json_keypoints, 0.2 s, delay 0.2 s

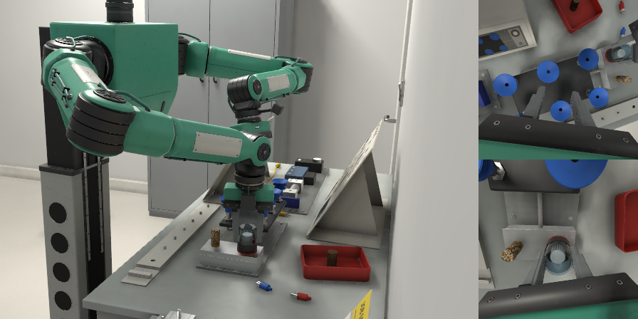R 521 -196 81, 0 1 -100, 95 32 0, 41. L 464 5 185, 26 -15 -95, -36 -93 5, 44. Base. Camera 936 -1284 575, -36 90 -26, 92 38 3
{"right": {"points": [521.7, -197.2, 201.4, 492.1, -206.1, 81.4, 550.4, -186.7, 81.3]}, "left": {"points": [432.6, 23.4, 299.0, 452.7, -24.7, 186.2, 475.8, 35.4, 183.1]}, "base": [0.0, 0.0, 0.000]}

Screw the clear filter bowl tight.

{"right": {"points": [523.0, -195.7, 201.4, 500.5, -180.9, 81.6, 543.7, -209.3, 81.2]}, "left": {"points": [432.8, 23.8, 298.9, 453.0, -24.3, 186.2, 476.0, 35.8, 183.1]}}
